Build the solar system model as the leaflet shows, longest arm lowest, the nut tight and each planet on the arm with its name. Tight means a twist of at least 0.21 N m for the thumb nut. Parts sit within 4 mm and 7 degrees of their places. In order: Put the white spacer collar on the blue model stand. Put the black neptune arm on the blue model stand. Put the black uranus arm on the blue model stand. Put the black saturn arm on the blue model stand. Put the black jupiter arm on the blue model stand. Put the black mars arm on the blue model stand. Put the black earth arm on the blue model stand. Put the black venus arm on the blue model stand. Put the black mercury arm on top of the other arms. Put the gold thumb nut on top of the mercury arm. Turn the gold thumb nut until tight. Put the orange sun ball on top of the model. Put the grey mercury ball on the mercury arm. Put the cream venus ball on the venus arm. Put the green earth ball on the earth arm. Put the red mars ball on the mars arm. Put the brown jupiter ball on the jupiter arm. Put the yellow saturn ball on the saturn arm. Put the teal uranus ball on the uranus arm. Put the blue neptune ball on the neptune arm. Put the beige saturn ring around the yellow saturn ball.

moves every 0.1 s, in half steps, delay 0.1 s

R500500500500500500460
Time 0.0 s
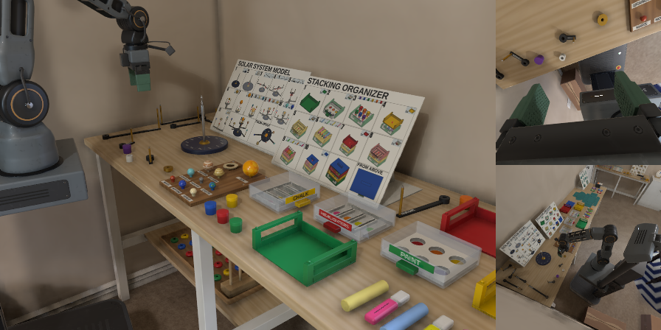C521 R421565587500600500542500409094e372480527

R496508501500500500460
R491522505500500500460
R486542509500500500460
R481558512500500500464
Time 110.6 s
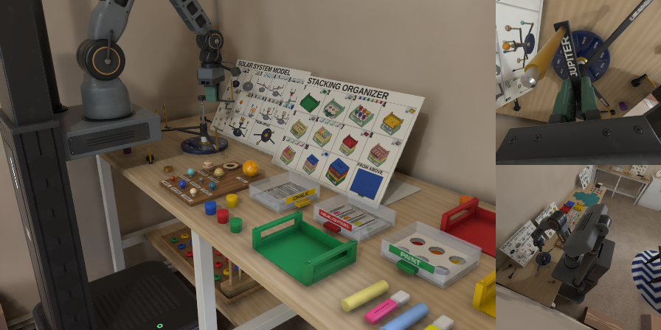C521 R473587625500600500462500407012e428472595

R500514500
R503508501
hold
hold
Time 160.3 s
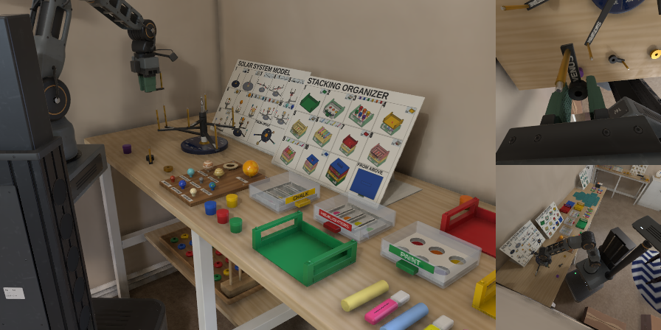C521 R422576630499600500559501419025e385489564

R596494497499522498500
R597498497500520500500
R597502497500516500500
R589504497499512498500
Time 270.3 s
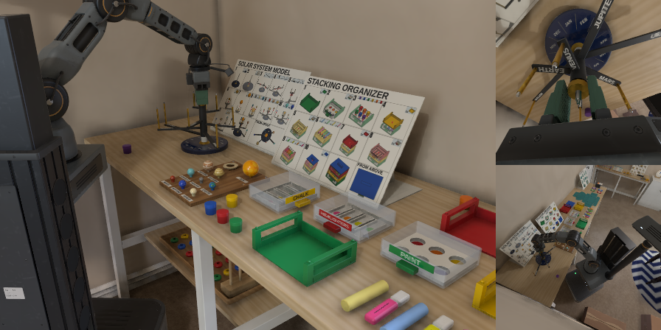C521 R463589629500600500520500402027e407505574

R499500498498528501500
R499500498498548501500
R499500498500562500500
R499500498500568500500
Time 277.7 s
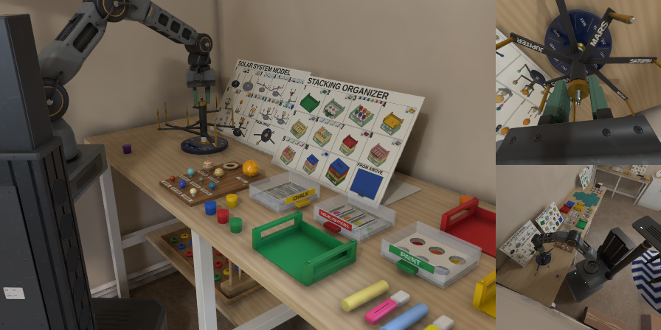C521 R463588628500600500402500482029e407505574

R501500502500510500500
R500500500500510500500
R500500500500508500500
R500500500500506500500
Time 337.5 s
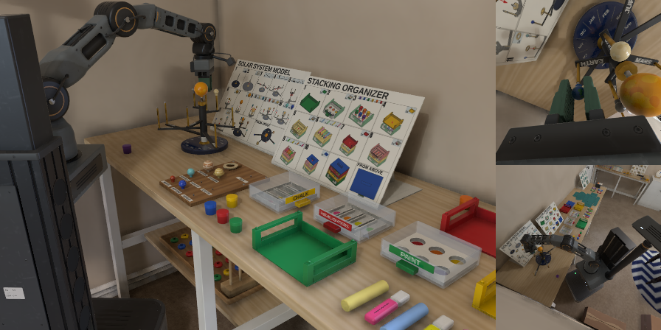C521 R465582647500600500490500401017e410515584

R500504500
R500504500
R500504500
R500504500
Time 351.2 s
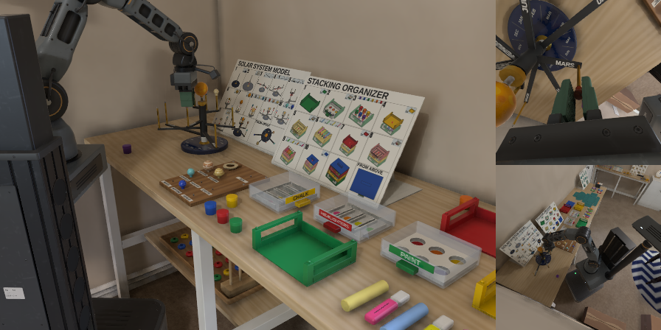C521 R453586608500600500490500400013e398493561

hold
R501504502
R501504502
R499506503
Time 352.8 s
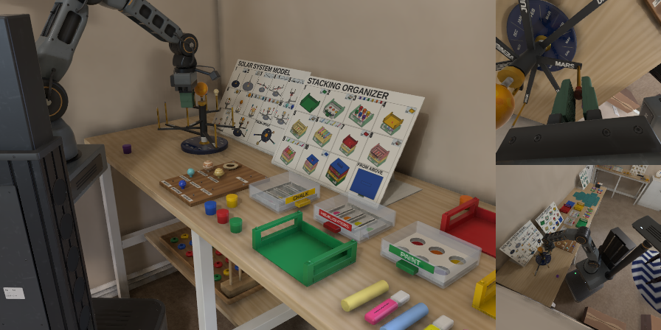C521 R453586609500600500490500400013e398493562

hold
hold
hold
hold
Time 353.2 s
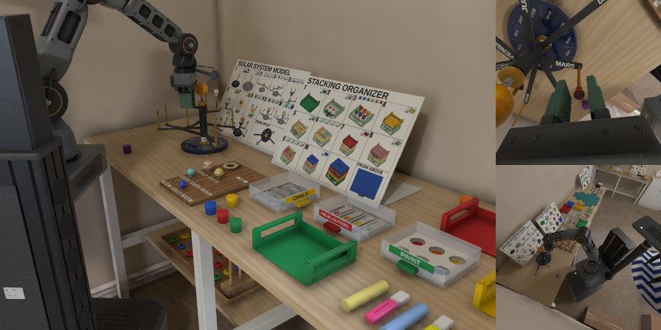C521 R453586609500600500490500401035e398493561

hold
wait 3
R500494500
R500490500
R500486500
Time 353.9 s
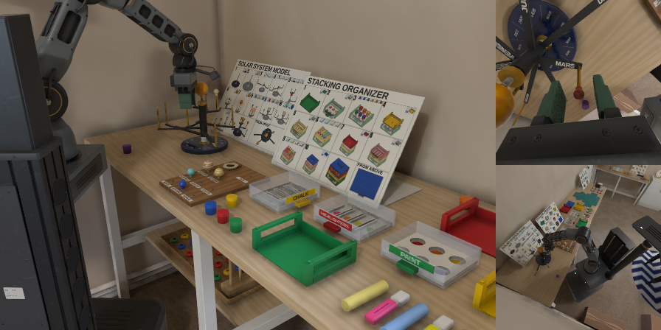C521 R453585609500600500490500400041e398492561

R500482500
R503476491
R506474479
R513484456
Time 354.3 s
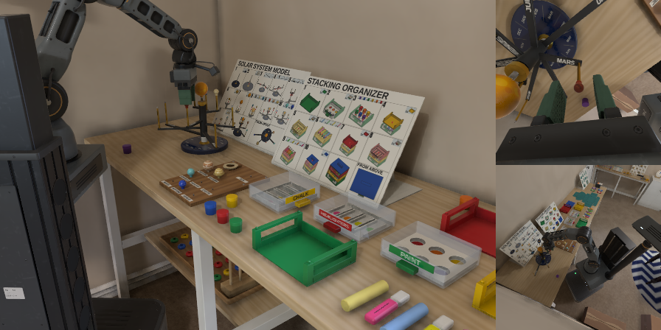C521 R454582607500600500490500401041e396491559

R517496434
R524508415
R527516406
R532530408
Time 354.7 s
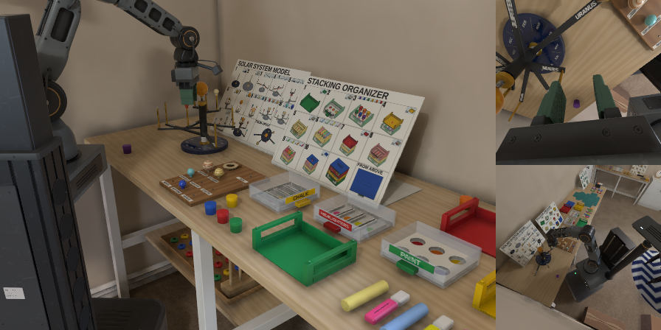C521 R458581593500600501490501401041e396489553

R537540413
R539546418
R540550420
R537558430
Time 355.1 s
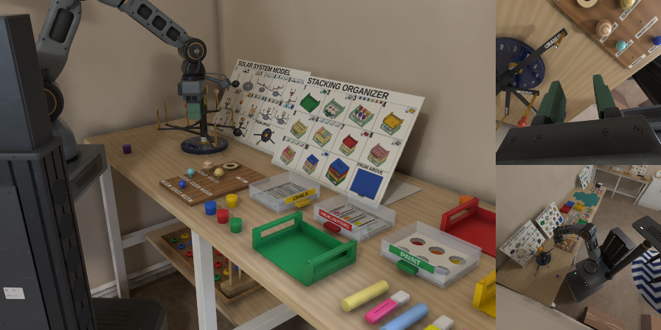C521 R465590575500600501490501401041e403491549

R531568440
R522576457
R513576475
R505566490
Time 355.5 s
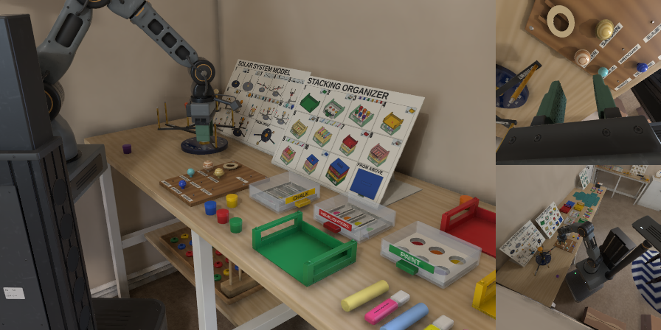C521 R471606563500600501490501401041e413497548

R501554496
R499540498
R500528500
R500522500
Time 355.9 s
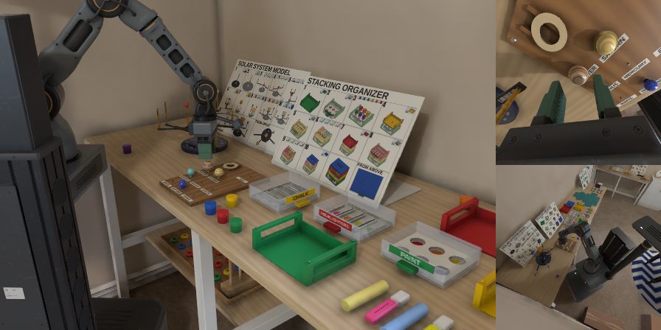C521 R472615563500600500490500401041e418501549

R502516499
R502514499
R502512499
R500508500
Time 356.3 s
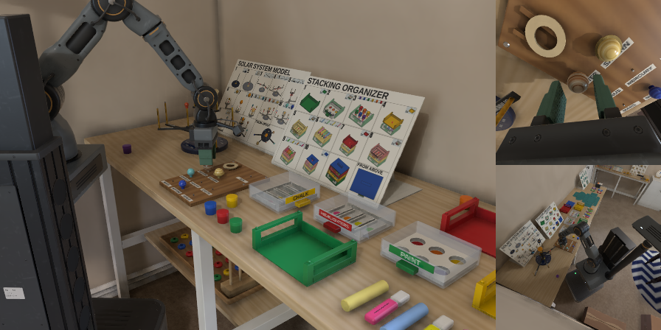C521 R472618563500600500490500400041e420503549

R500506500
hold
hold
hold
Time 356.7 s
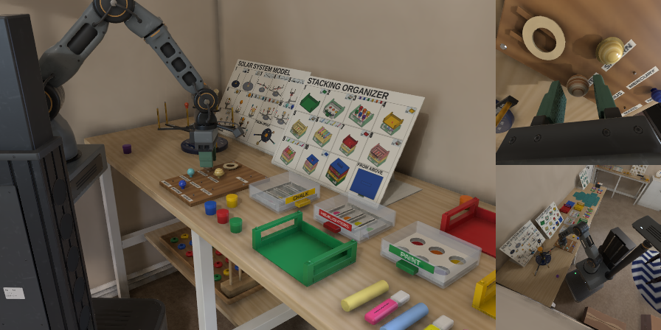C521 R472619563500600500490500401041e420503549

R500504500
R501508502
R501514502
R502518499
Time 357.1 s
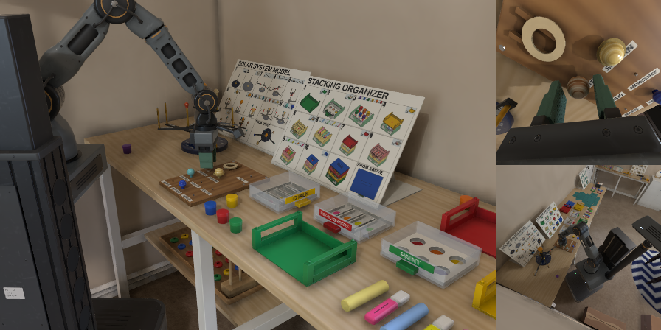C521 R472621563500600500490500401041e421504549

R502516499
R500512500
hold
hold
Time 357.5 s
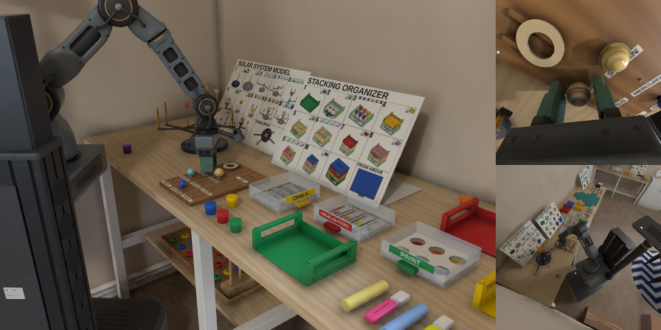C521 R472623563500600500490500401041e423506550

hold
R500500500500500500496
hold
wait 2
R500500500500500500496
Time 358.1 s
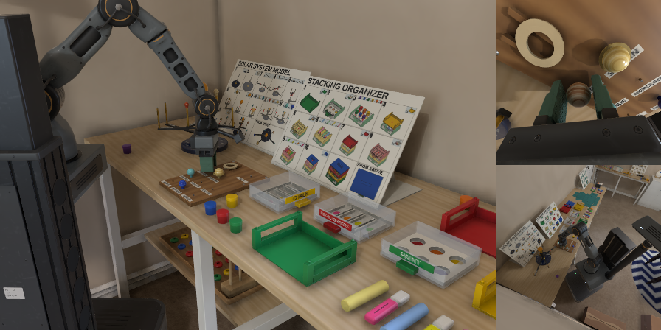C521 R472623563500600500490500401037e423506550

hold
R500500500500500500496
hold
R500498500500500500496
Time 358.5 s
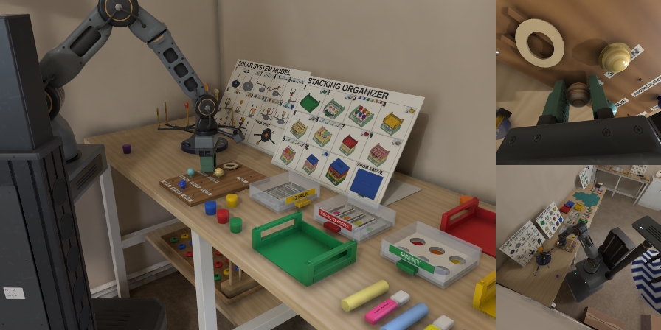C521 R472623563500600500490500401030e423506550

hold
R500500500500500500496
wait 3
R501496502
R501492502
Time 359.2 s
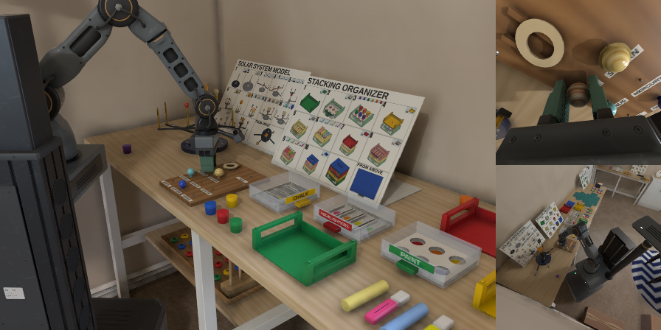C521 R472623563500600500490500401030e423506550

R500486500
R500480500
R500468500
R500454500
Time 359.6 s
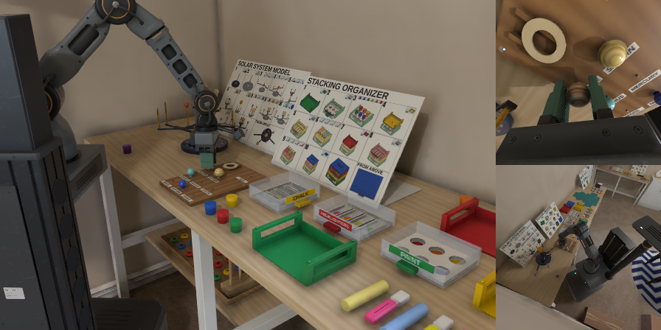C521 R472619563500600500490500401030e420503549

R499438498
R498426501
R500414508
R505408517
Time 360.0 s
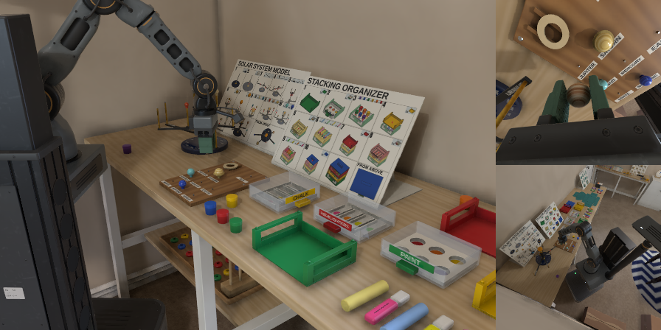C521 R472604563500600500490500401031e412496547

R510410531
R514416544
R520426557
R525436566
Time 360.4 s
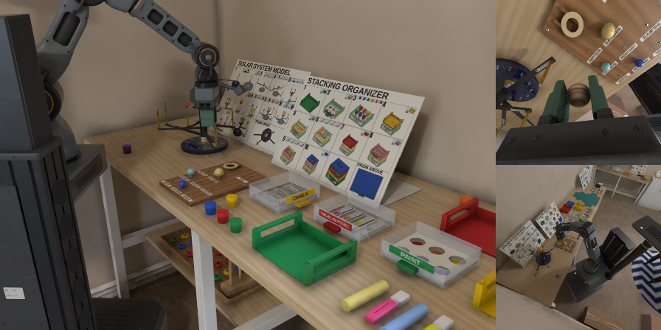C521 R475586572500600500490500401030e406493548

R527458580
R529476592
R530486595
R532488595
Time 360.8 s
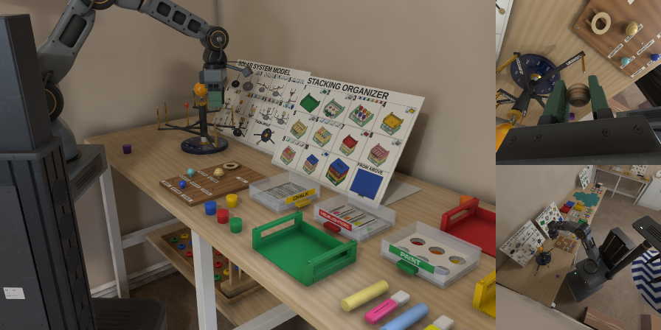C521 R482579592500600500490500401030e410497556

R534492594
R531498593
R526502584
R521502573
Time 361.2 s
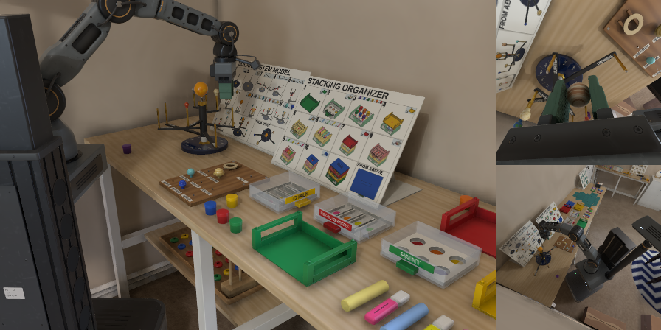C521 R487578609500600500490500401030e417507566

R517508555
R512514538
R504518520
R500518506
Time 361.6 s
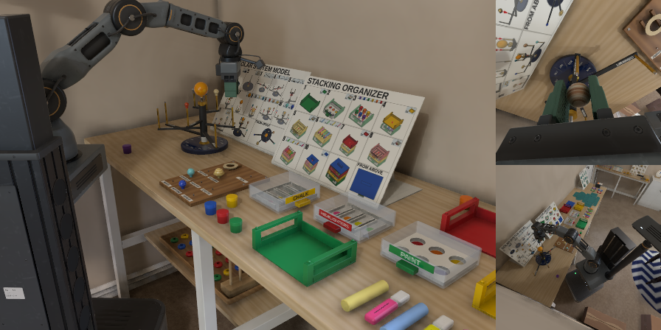C521 R490581617500600500490500401030e421514571

R499518498
R501516497
R501514497
R499510498
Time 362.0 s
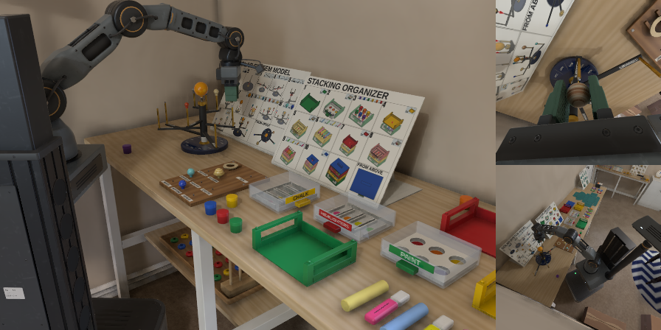C521 R490584617500600500490500401030e421515571

R499506498
R500504500
hold
hold
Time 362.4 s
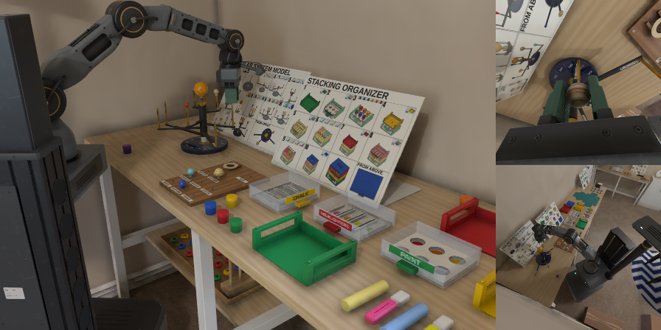C521 R490585617500600500490500401030e421515571

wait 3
R502500499
hold
R500502500
hold
hold
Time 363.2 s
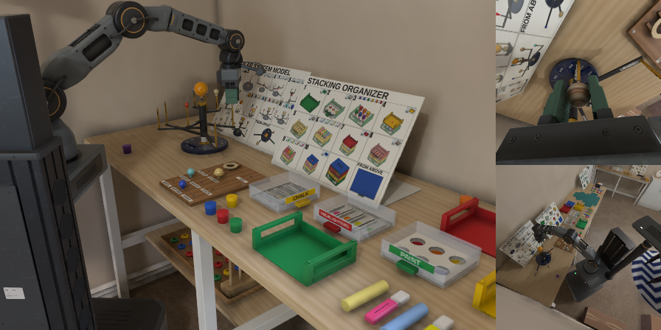C521 R490586617500600500490500401030e421515571

hold
R500502500
R500504500
R500506500
hold
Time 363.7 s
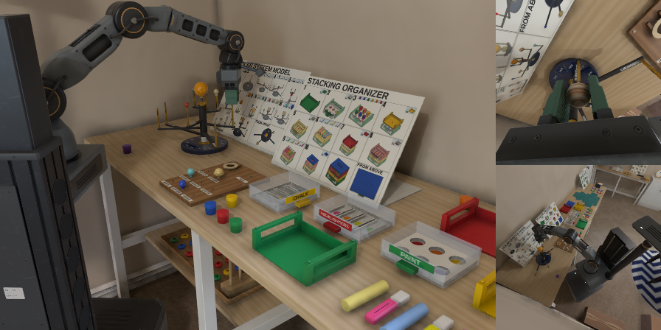C521 R490586617500600500490500401030e421515571

R500504500
R502504499
R500504500
R500504500
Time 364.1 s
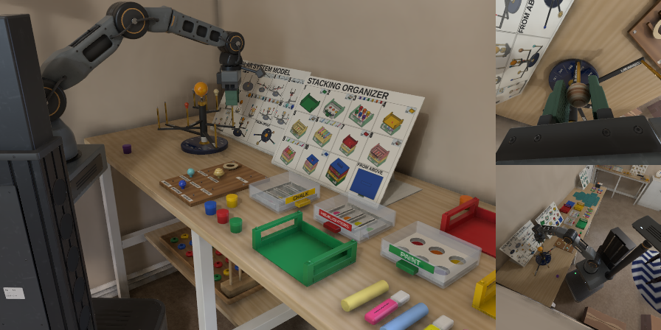C521 R490587617500600500490500401030e422516571

R500504500
R500504500
R500506500
R500508500
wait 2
R500504500
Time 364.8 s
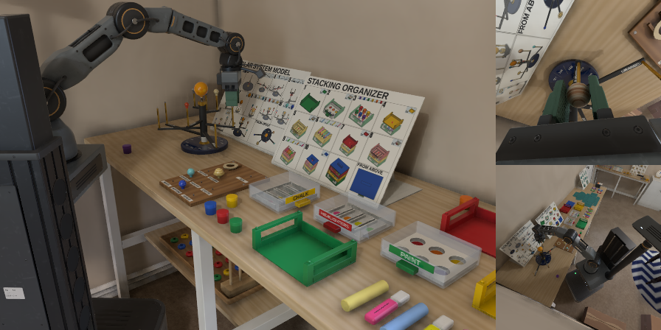C521 R490587617500600500490500400030e422516571

R500502500
R500500500
R500498500
hold
R500498500
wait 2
R500496500500500500515
R500498500500500500511
hold
R500498500
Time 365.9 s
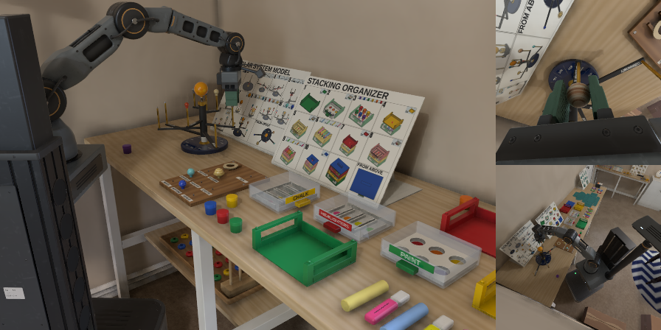C521 R490587617500600500490500400039e422516571

hold
hold
hold
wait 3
R500496500
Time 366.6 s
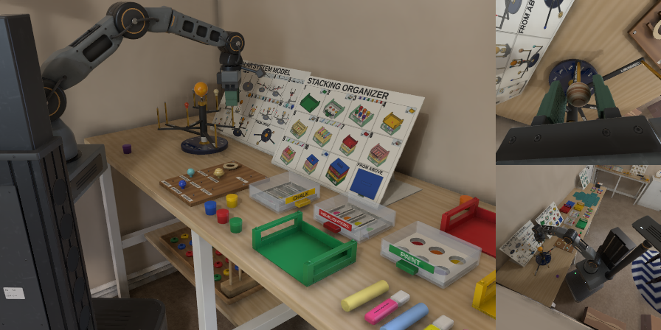C521 R490587617500600500490500400041e422516571

R500490500
R500486500
R500484500
R499472498
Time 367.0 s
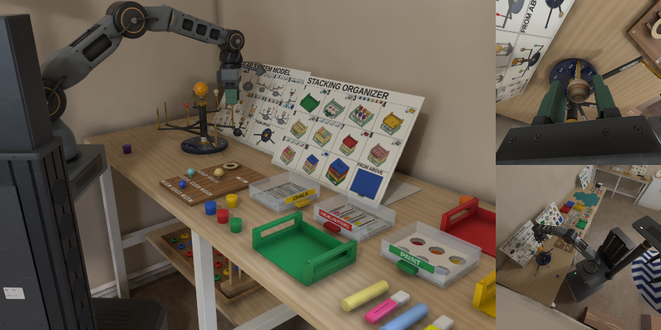C521 R490584617500600500490500400041e421515571

R500462494
R498466473
R494478449
R490494421
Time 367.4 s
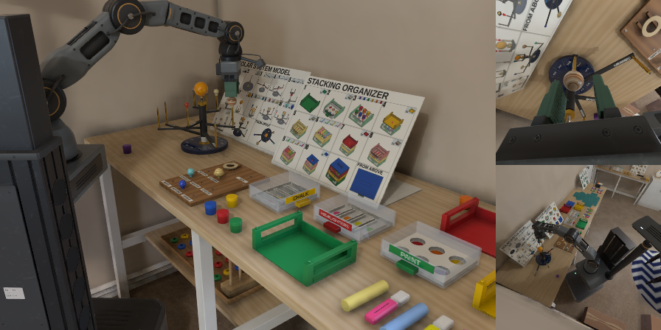C521 R489578612500600500490500401041e419510568

R488504407
R487512399
R488512397
R488514401
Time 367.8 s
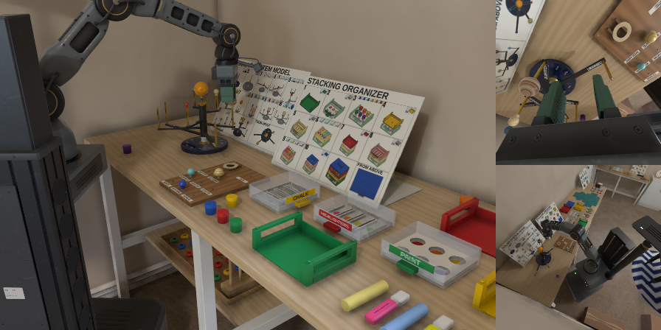C521 R487580589500600501490501400041e415501557

R489518405
R490532409
R491546413
R489556418
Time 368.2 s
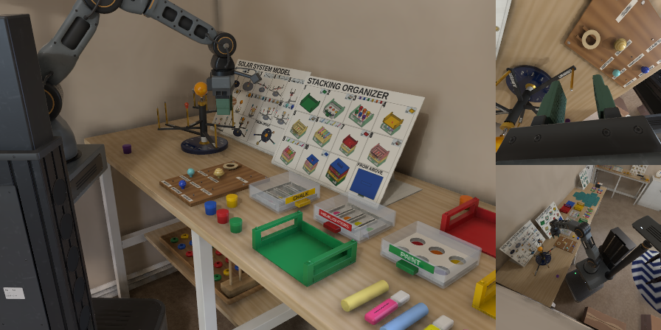C521 R485588570500600501490501400041e413498550

R488558422
R487562425
R487568426
R488570443
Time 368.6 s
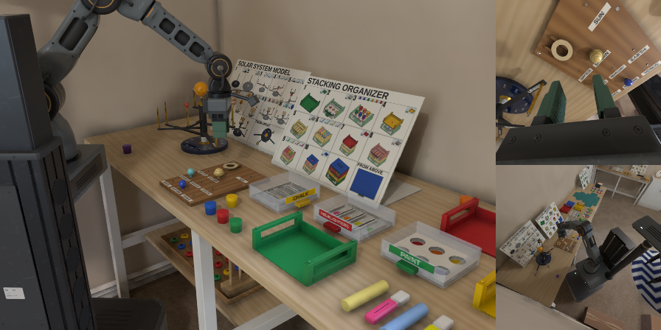C521 R482601554500600500490500401041e416499544

R492568461
R496560482
R498552492
R497538499
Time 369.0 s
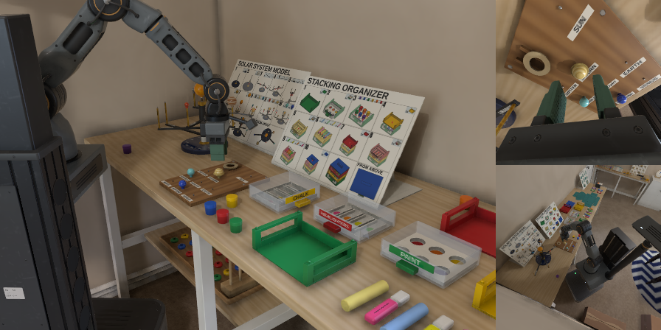C521 R481613551500600500490500400041e421503543

R500528500
R500520500
R500518500
R498514501
